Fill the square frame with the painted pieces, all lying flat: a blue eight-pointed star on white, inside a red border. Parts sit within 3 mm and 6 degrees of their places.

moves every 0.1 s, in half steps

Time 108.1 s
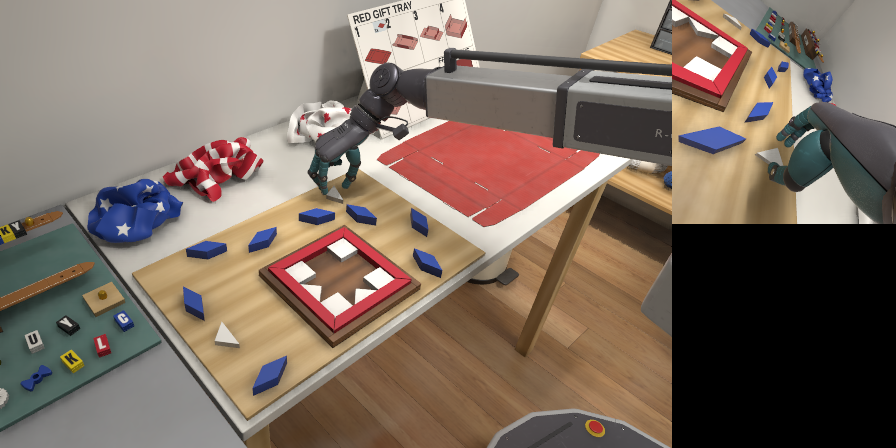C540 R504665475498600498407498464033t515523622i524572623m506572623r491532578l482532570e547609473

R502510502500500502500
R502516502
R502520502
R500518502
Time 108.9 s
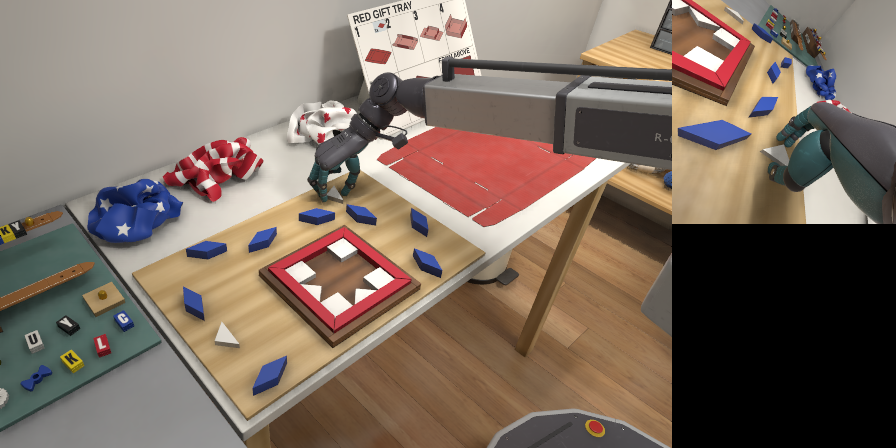C540 R504670475498600499407497464033t515523622i524572623m506572623r491532578l482532570e547614473

Rt500505500i500494500m500495500
Rt500505500i500494500m500495500
Rt500505500i500493500m500495500
Rt500504500i500494499m500495500
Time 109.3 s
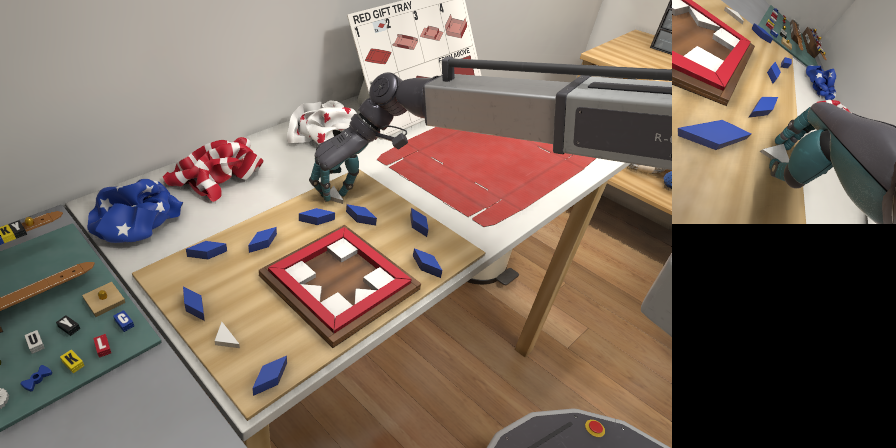C540 R504670475498600499407497464021t515529622i524564623m506566623r491532578l482532570e547614473

Rt500504500i500494499m500495500
Rt500501500i500499500m500499500
R502500502t500506498i499499500m500498499
Rt501511496i499497499m500496498r500499496l501500497
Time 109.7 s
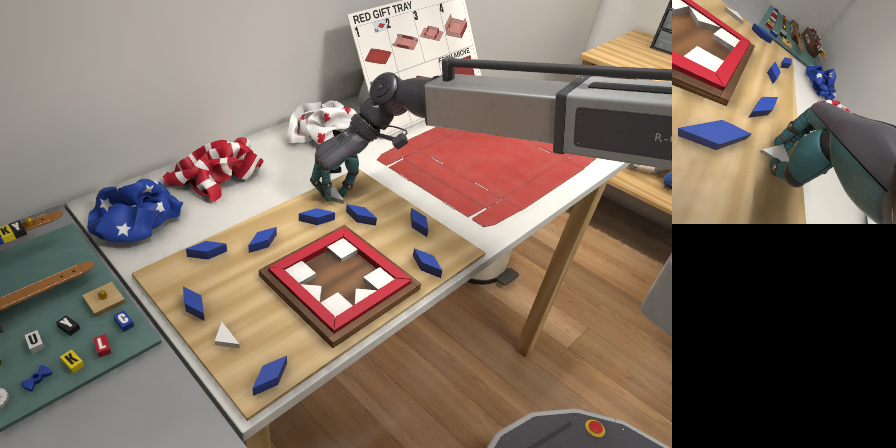C540 R504670475498600499407497464019t515530622i524563623m506564623r491532578l482532570e547614473

Rt501513495i499494498m500494497l502499496
Rt501511496r500499496
R500494502t501511497i499493499m500493498r500499496l501499496
R500484502r500499496l501499496
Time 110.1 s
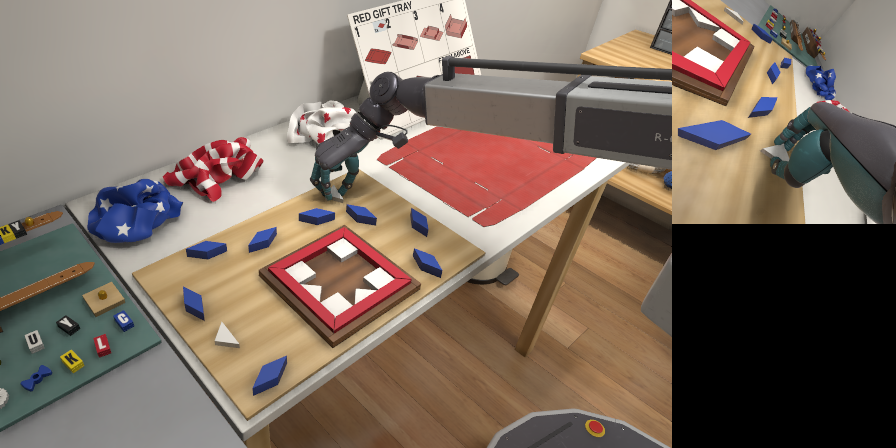C540 R504669475498600499407497464017t516531622i524562623m507564623r492530574l483531565e547613473

R502474502r500499496
R502468502r500499496l501500496
R501470494
R504480483t501513496r500499496l501500497
